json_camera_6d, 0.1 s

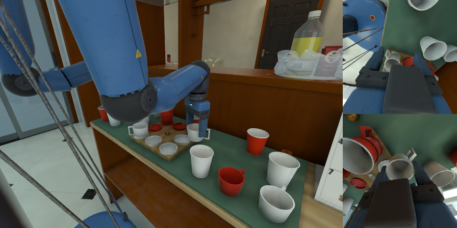R 97 61 613, 2 93 38, 47 32 -82, 70. L -216 -27 738, 2 92 38, 54 -34 77, 82. Base. Camera 393, -2 -92 -38
{"right": {"position": [0.097, 0.061, 0.613], "rotation": [0.880, -0.197, 0.431, 0.474, 0.324, -0.819], "gripper": 0.070}, "left": {"position": [-0.216, -0.027, 0.738], "rotation": [-0.843, -0.188, 0.504, 0.538, -0.337, 0.773], "gripper": 0.082}, "base": [0.000, 0.000, 0.000]}

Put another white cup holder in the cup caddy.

{"right": {"position": [0.069, 0.054, 0.630], "rotation": [0.969, -0.115, 0.219, 0.246, 0.368, -0.897], "gripper": 0.065}, "left": {"position": [-0.260, -0.042, 0.775], "rotation": [-0.803, -0.218, 0.555, 0.596, -0.320, 0.737], "gripper": 0.092}, "base": [0.000, 0.000, 0.000]}
